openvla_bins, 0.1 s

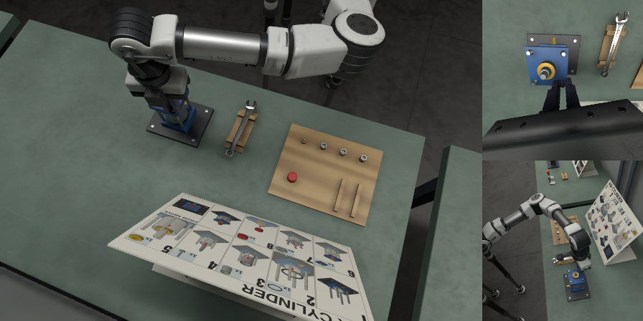R -156 -122 690, 5 32 94, 99 8 -8, 12. Base. Camera 747, -5 -33 -94

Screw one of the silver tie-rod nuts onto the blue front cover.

128 128 128 130 141 166 0 128 128 128
